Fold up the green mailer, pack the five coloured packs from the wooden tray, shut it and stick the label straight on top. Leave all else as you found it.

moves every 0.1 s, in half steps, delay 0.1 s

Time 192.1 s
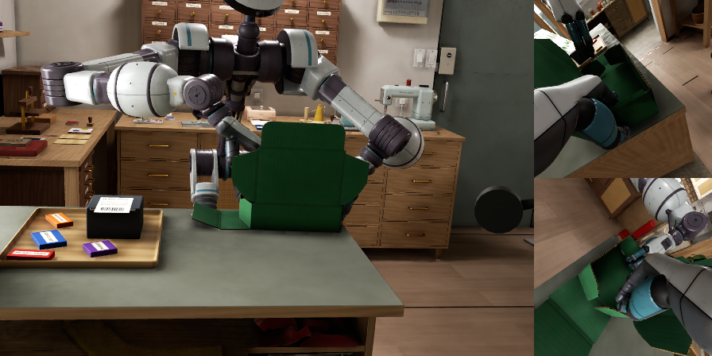C514 R493600627502594466596507525000t522558651i530571656m506563654e364549677 L555621635501600500599499510009t522451651i530422653m506421653e613591736

R500502498t501512495i499484494m500495498 Lt501489497i500508498m500505499
R500504498498498500500t503523489i499477490m501491496 Lt502478491i500515495m500509497
R500508500t504527486i498474488m501490495 Lt503475489i499518494m500510496
R500508500496500501500 Lt503475489i499518494m500511496
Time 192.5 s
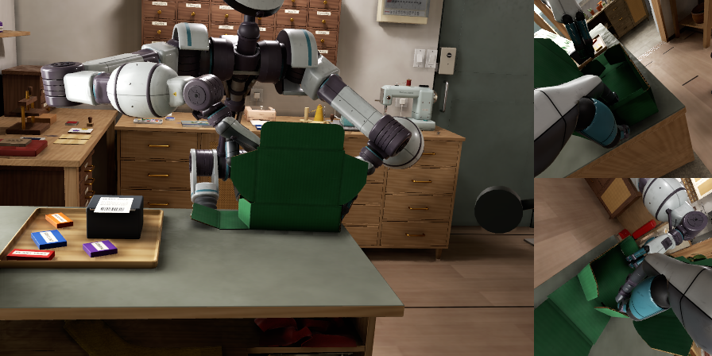C514 R493601626502594465596507526000t523560650i533569655m506561653e364550677 L555621635501600500599499510004t522448651i530424653m506423653e613591736

R500508500
R500508500496500499500i493479490
R500510500496498499500 Lt503474488i500518493
R500510500
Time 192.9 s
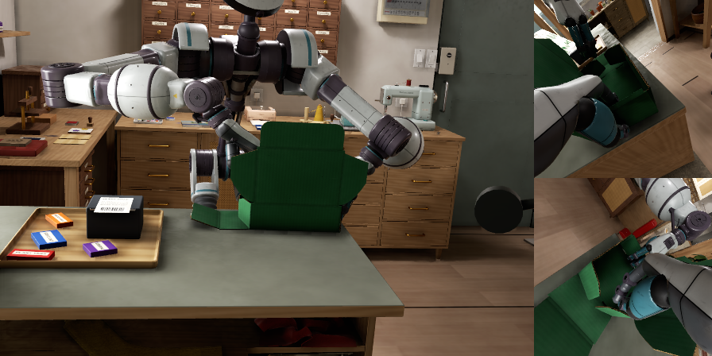C514 R493602626502593463596508526000t523563649i537565654m507559652e363550678 L555621635500600500599500510003t522448651i529425653m505423653e613591736

R500510498498500500500t503523488
R500510498496500501500
R500510498
R500508498496498499500t503521489i492483492m500494496
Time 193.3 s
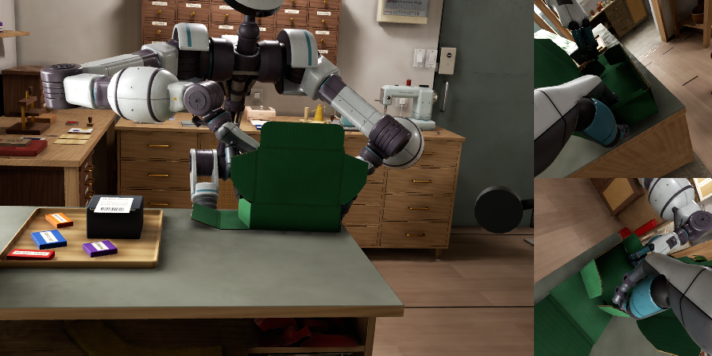C514 R493604626502592461596509526000t523564649i537565654m507560652e363551678 L555621635500600500599500510003t522448651i529425653m505423653e613591736

R500508498t503520490
hold
Ri496479491
Rt504517491i497480491m501494497
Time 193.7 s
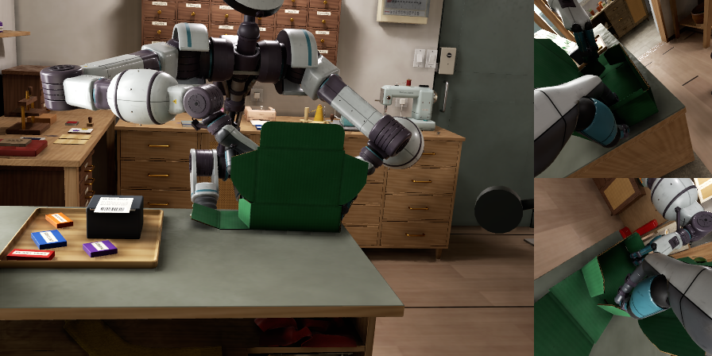C514 R493606626503591459596509527000t520564649i532568655m506560652e363552678 L555621635500600500599500510003t522448651i529425653m505423653e613591736

Rt504516492i498480491m501495498
Rt504515492i499480491
Rt504516492
hold
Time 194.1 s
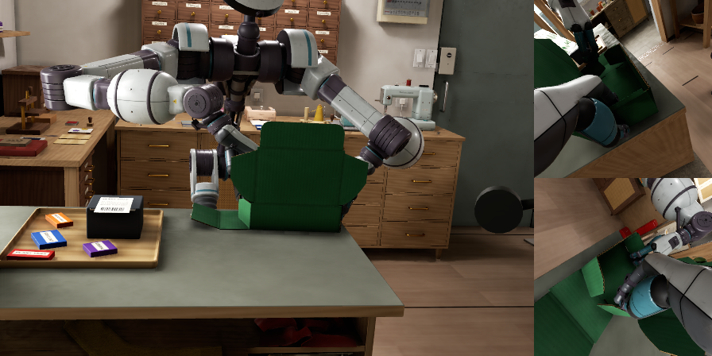C514 R493605626503591459596509527000t521564649i534567654m506560652e363552678 L555621635500600500599500510003t522448651i529425653m505423653e613591736

Rt504518491i495481491m501494497
hold
hold
Rt504519490i497479490
Lt503475489m501511496
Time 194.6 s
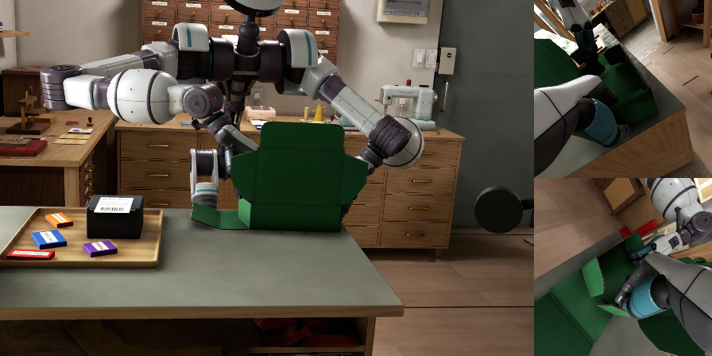C514 R493605626503591459596509527000t520564649i530569655m506560652e363552678 L555621635500600500599500510003t522448651i529425653m505423653e613591736

Rt505520490i498477490
R498500502502500502500t505516492i500478491m501494497 Lt501481493i500514495m501509497
R497500503507498503500t504511495i501481493m501496498 Lt501486494i500511496m501507497
R497500505513496503500t504506497i502484494m501497499 Lt500489496i500509497m501506497
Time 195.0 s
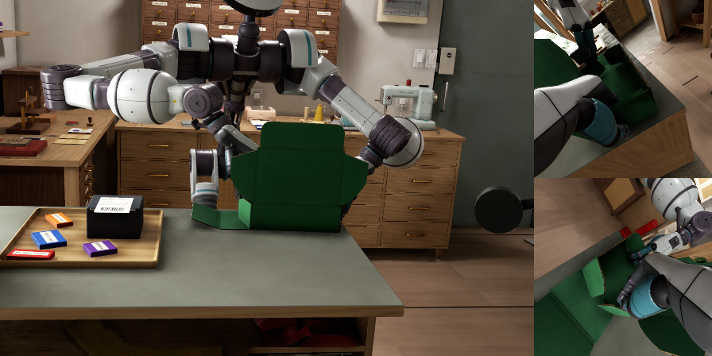C514 R493605626502592461596509528000t520564649i530570655m506561652e363552678 L555621635501600500599499510004t522448651i530425653m506424654e613591736

R495500505519494504500t503504499i500486495m500498500 Lt500491497i500507498m500505498
R495500505521492504500t502503499i499487495e516492488 Lt500492497i500506498m500504498
R497502503517494503500t502503499i498488495m500499499 Lt500493497i500505498
R498506502511496502500t502498501i498492497m501501500 Lt500494498m500503498
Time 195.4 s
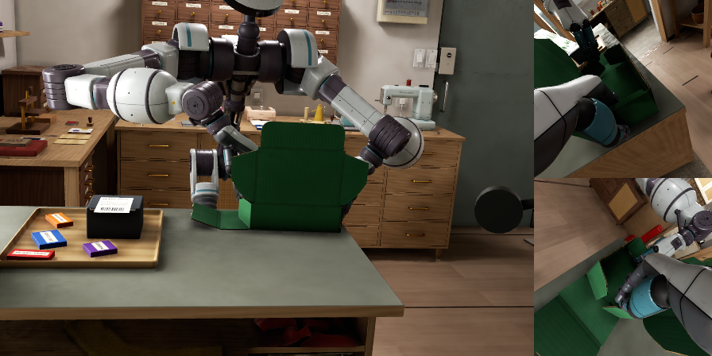C514 R492606627502596473594507533000t521564649i532569655m505560653e366551676 L555621635501600500599499510005t522449652i530425653m506423654e613591736

R499510504 Lt499495499i500504499
R499510504502500502500t502500500i498490496m501500500 Lm500503499
R499512506
R499514506i498489496
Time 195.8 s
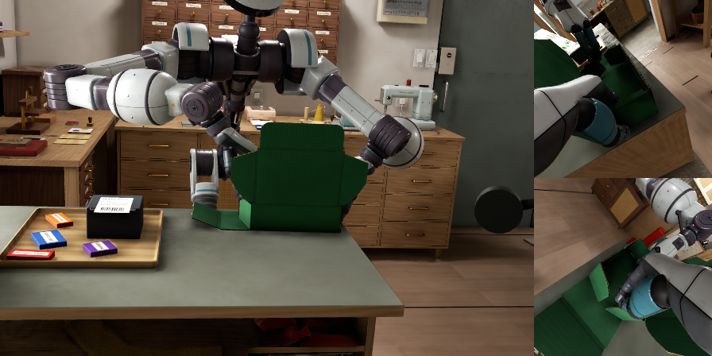C514 R492607628502597475594507534000t521563649i531570655m506560652e366551676 L555621635501600500599499510006t521450652i530424653m506423654e613591737

R497516507 Lt500494498i500505499m500504499
R497516507
Rm500501501
Ri498490496
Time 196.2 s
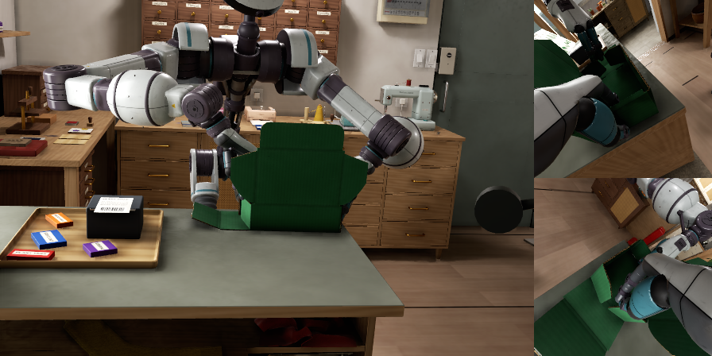C514 R492608630502597475594507534000t521563649i531570655m506560652e366552677 L555621635501600500599499510005t521450652i530425654m506424654e613591736

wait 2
R498490500t502504499i498488496m500500501 Lt500496499i500503499m500503499
R494470501t503514494i498481492m501496499 Lt500499500i500501500m500501500
R491456504507510496500t505522489i498475489m501493496 Lt500501500i500499500m500499500
R485456505514520491500t504517492i498478491m501494497
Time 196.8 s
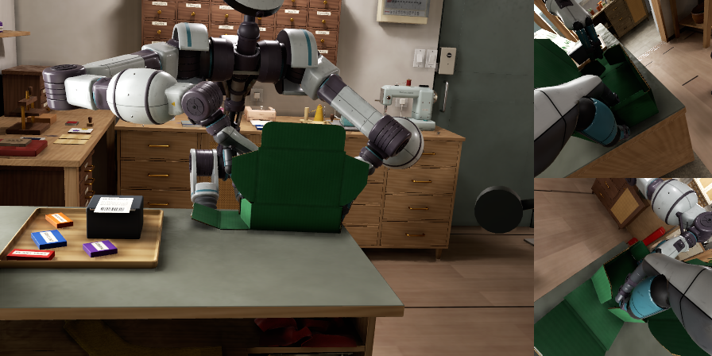C514 R491604630502597476594507533000t521564649i531570655m506560653e364550677 L555621635501600500599499510007t521451653i530424654m506423654e613591736

R483470506519526486500t504517491i499477490 L498498500t500501500i500499500m500499500
R482486504521528485500t504516492i501477490 L494498499i500499500m500499500
R482498502521528485500t503514493i497480491m501495497e467502526 L493500497500502500500t500503500i500497500m500497500
R484500501519528486500t503515493e467498526 L493500497t500509500i500493500m500493500
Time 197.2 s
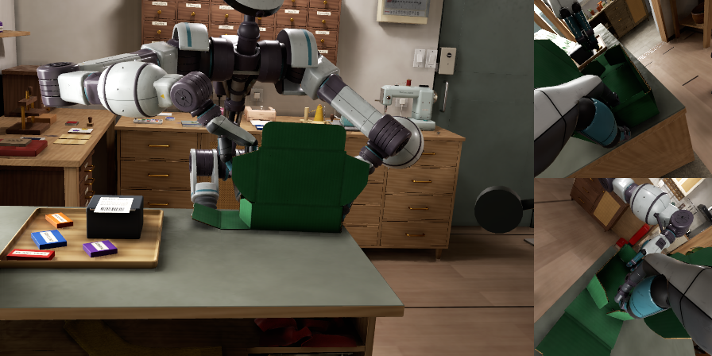C514 R488599632507599488599495515000t521564649i533569655m506560653e358550682 L554620635501600500599499510011t521453653i530422654m505421654e613591736

R484500501519528486500t503516492i496479491m500494497 L494498499500502502500t500513500i500492500m500493500
R484500503519530486500t504518490i497477490m500494496 L492500500t500512500i500492500m500494500
R482500502521530485500t504518491 L494500499t500506500
R482500502521528485500t504515493i497479491m501495497 L494502499500502500500t500501500i499500500
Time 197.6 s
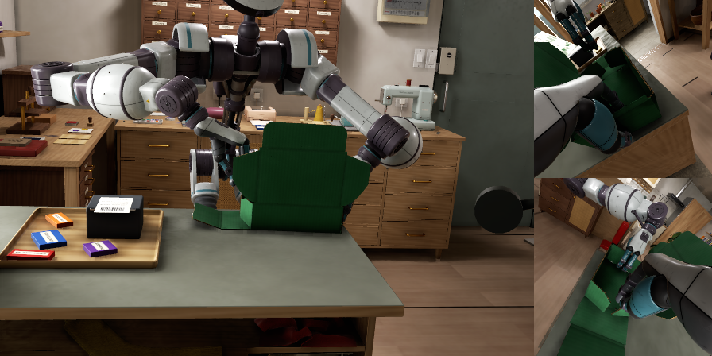C514 R485598633516599500598484493000t522565649i535568655m505560652e352551687 L553620635500600500600500509032t521466653i530413654m505413654e612591735

R482500502519528484500t503515492 L496500499i500503500m501500500
R482500504519530486500t503514493i494488494 Li500504500m501501500
R484502503519530486500t506516491i498482491m502492496 Lt500501500i500499500
R486504503519528486500t506517491i498481491 Lm500504500
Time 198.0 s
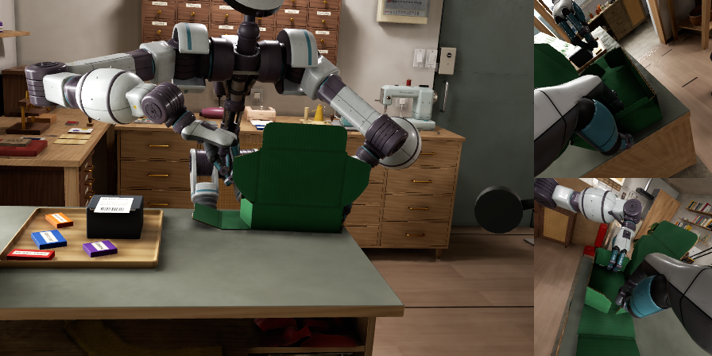C514 R482598633527596510593477470000t519567648i531565654m505562653e345551694 L552620635500600500600500508033t521467653i530414654m506413654e611591735

R486508501519528486500 Lm499505500
R488508501519530486500t504518490m501491496 Lt501495499i500503500m500501500
R492512502521530485500i497482491e478492523 Lt502481495i500512498m500504498
R494512499519530484500i497481491 Lt504469490i500520495m500508497
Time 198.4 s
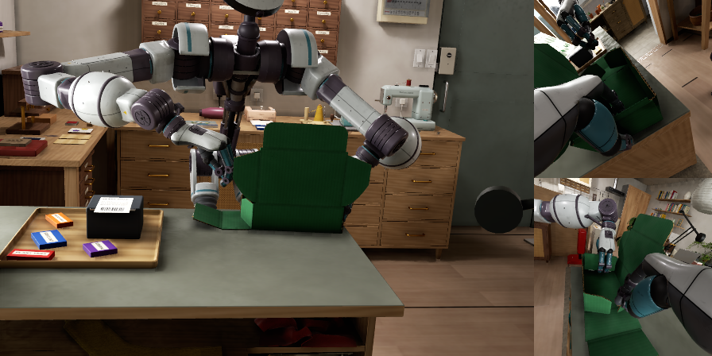C514 R480599634539591516581474448000t520568647i532564653m506562653e341551699 L552620635500600500600500508031t521466653i530414654m506415655e611591735

R496514499519528484500 Lt503470489i500519494m500511496
R494518499519528486500t506517491 Lt502480493i499517494m500510496
R498518498519528486500t505516492i497482492m501491496 Lt501488497i499513497m500508498
R500520498519530486500t504515492i496483492 Lt501493499i500509498m500506499
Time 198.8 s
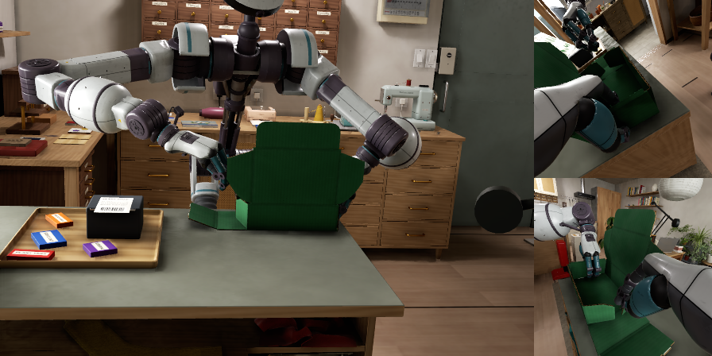C514 R479602634552583519566475429000t521568647i533564653m506562653e338551703 L552620635499600500600501508011t522452650i530421653m506420653e611591735

R502524498519530486500t504513493i496485493m501492496 Lt500497500i500505499m500501500
R501526496519530486500t503509496i496488495m501494497 Lt500501500i500502499m501499500
R503526495519530486500i498487494 Lt500503501i500500499
R503528497521530485500i497487494 Lt500504501i500499500m500499500
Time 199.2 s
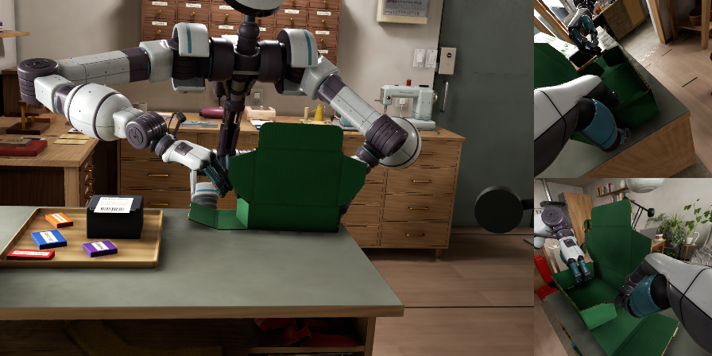C514 R480606633565574518547480414000t520568647i532564654m506562653e336552704 L552620635500600500600500508015t521456651i530421653m506420654e611591735

R503528497521528485500t504506497i497488495m501495497 Lt500502501i500501500m500501500
R505528497519528486500t504506497m501494497 Li500500501
R505526495519530486500 Lt499501500m500501500
R503524495520530488500t504508496i498487494 Li500499500
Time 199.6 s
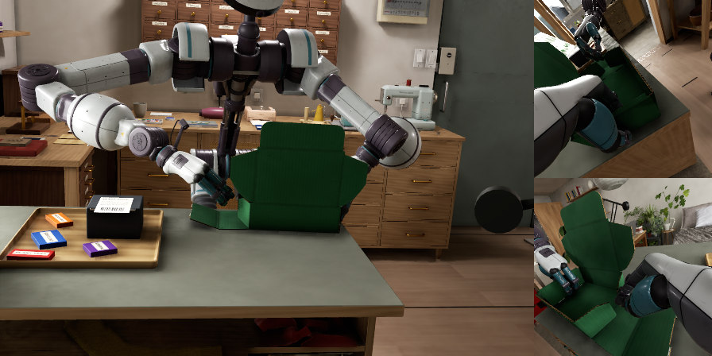C514 R482611632575565514527489404000t520568647i531565654m505562653e336560707 L552620635500600500600500508020t521460653i530420654m506420654e611591735

R501520496516526488500t504507496
R503514497512520491500 Li500499500
R504512499509514494500t504510495i497486494m501493497 Lm500500501
R504506499505508495500t504511494i497486493m501493496e503514503
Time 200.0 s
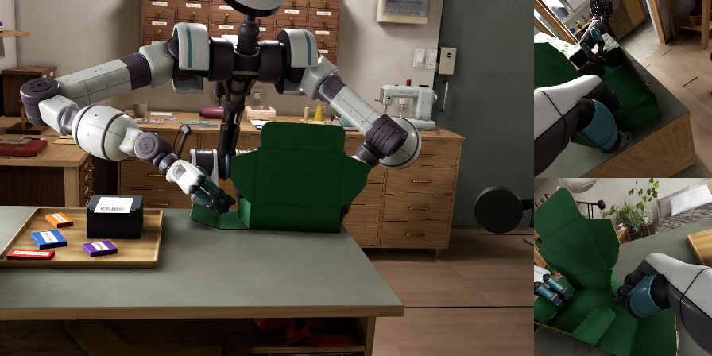C514 R482615631581558508511499401000t520568647i532564653m505562653e337569711 L552620635500600500600500508022t521462653i530419654m506419654e611591735

R502504500502504498500 Lt501500500
Rt504509496i497488494m502494497
Rt505513493i497485493m502493496 Lm500500499
Rt505515492i497483492m502492496
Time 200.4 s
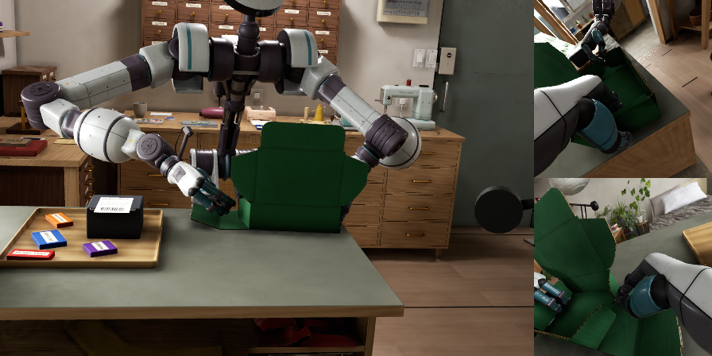C514 R483615631582556507508500400000t520568647i532564653m505562653e337570711 L552620635500600500600500508022t521462653i530419654m506419655e611591735

Rt505513493i497484493
Rt504510495i497490495m501493496
Rt499486505i498515502m500505500
Rt500445510i501551501m498547504
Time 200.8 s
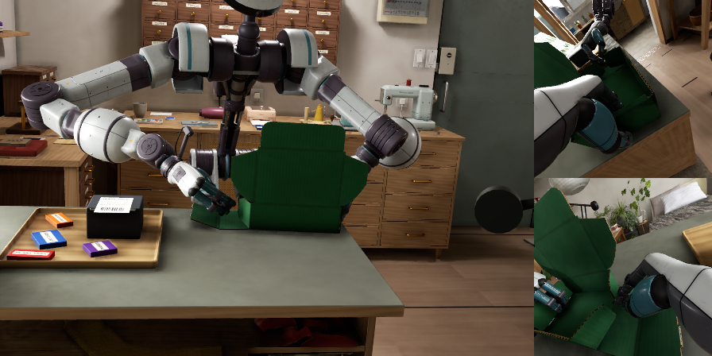C514 R483615631582556507508500400000t520569647i532565653m505563653e337570711 L552620635500600500600500508023t521462653i530419654m506418654e611591735

Rt499404497i502584486m497582492
Rt501395491i499585480m499590481
Rt499438479i496546479m503559474
Rt500469480m504525482
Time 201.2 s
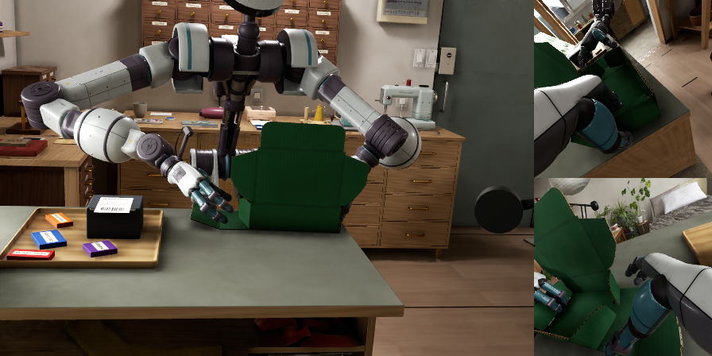C514 R483615631582556507508500400119t520469642i532652637m503653638e337570711 L552620635500600500600500508023t521462653i530419654m506418654e611591735

Rt501486489i498508494m502508493
Rt502492493
hold
hold
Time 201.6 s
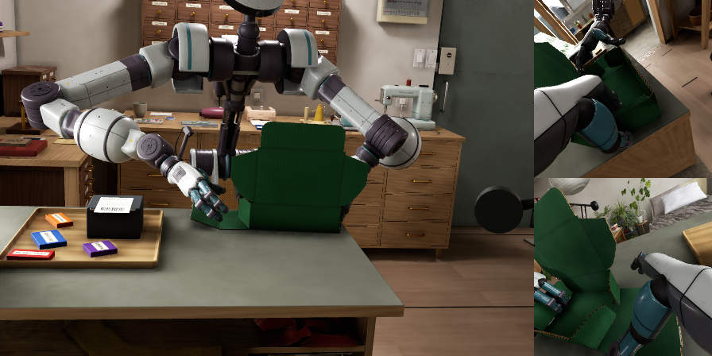C514 R483615631582556507508500400119t521456630i530660631m505661631e337570711 L552620635500600500600500508023t521462653i530418654m506418654e611591735

R519504502501498496500
R540510504500498492500
R557514506502496489500
R560514505502498489500
R554510503500498490500
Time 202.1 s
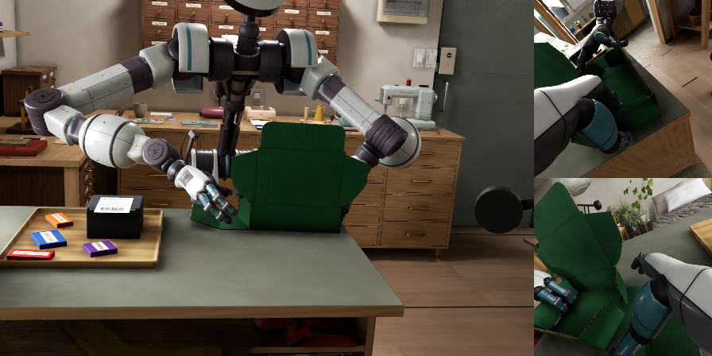C514 R491617632585551509510500401119t521456630i530660631m505661631e343578708 L552620635500600500600500508023t521462653i530418654m506418654e611591735

R544510505501500494500
R533504503501500496500
R529502504
R517502503500500498500
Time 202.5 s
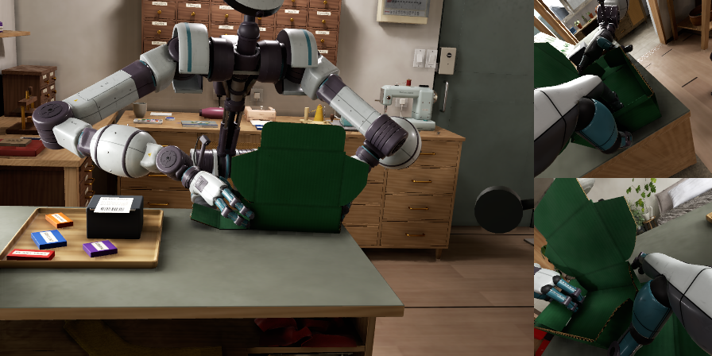C514 R500618633587548510511501401119t521456630i530660631m505661631e348585706 L552620635500600500600500508023t521462653i530418654m506418654e611591735

hold
hold
hold
R500500498i500495504m500496504
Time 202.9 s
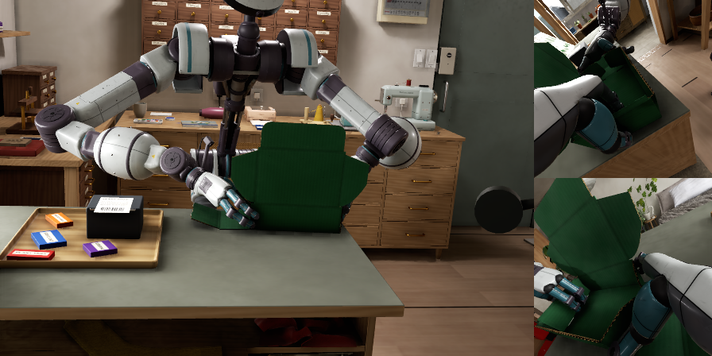C514 R501618633588547510511500401119t521455630i530660631m505661631e349586706 L552620635500600500600500508024t521463653i530418654m506418654e611591735

R498498498i500492507m500493507 Lt500498500
Ri500489510m500490509
R496498499i500501499m500489509
R498498498t500502502i500499500m500500499
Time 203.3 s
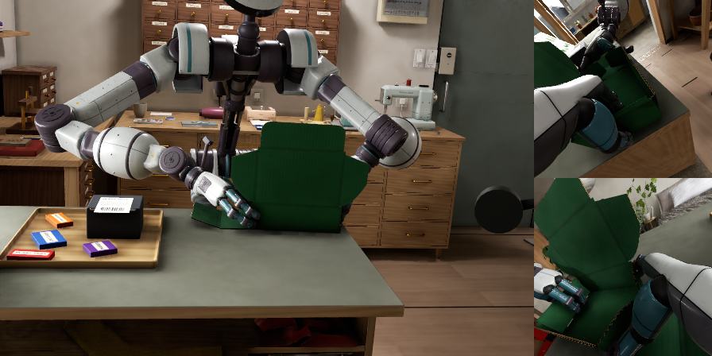C514 R501618633588547510511500401119t521455630i529652638m506651641e349586707 L552620635500600500600500508024t521463653i530418654m506418654e611591735

R498496498500498500500t500505504i500498500m500502497
R497496497t500511507i500491505m500500498e496482493
R495498497t500501500i500500501m500499502
R495498497t500502501i500502500m500497504 Lt500499500
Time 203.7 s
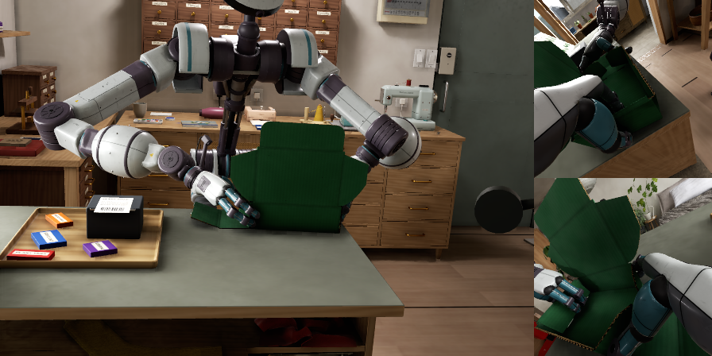C514 R500617632588547510512500401119t521462635i529649639m506651639e348583706 L552620635500600500600500508024t521463653i530418654m506418654e611591735

R495500497t500498499i500504498m500497504
R495498497m500495504
R496498499500498500500t500501501i500497502m500499500
Rt500505504i500494504m500499500
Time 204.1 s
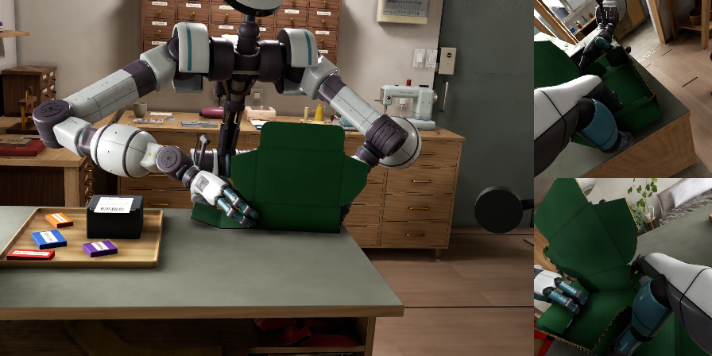C514 R499617632588547511512500401119t521461634i530652638m506647644e347582705 L552620635500600500600500508024t521463653i530418654m506418654e611591735

Rt500502504i500497503m500499502
Rt500504505i500496503m500498502
R500500498t500503504i500496504
Rt500504503i500496503
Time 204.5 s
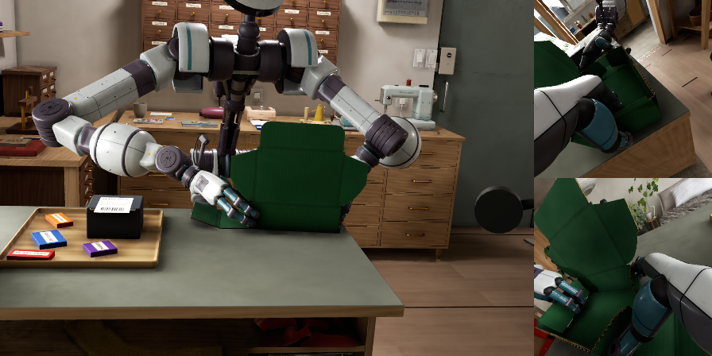C514 R499617632588547511512500401119t521466640i529647642m506646645e347582705 L552620635500600500600500508024t521463653i530418654m506418654e611591735

Rt500501500i501502498m500505496
Rt500496495i501507493m500508493
Rt501494493i501510490m500510492
Ri500508493
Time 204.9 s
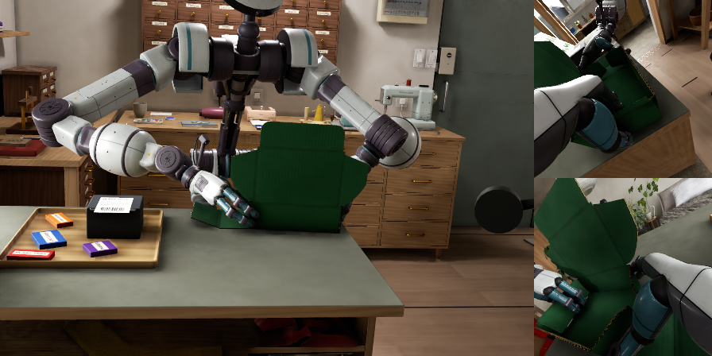C514 R499617632588547511513500401119t521462636i530653637m506653639e347582705 L552620635500600500600500508024t521463653i530418654m506418654e611591735

R500500500t500499497i500503498
hold
hold
R502500502500502500500
R505502503500504500500
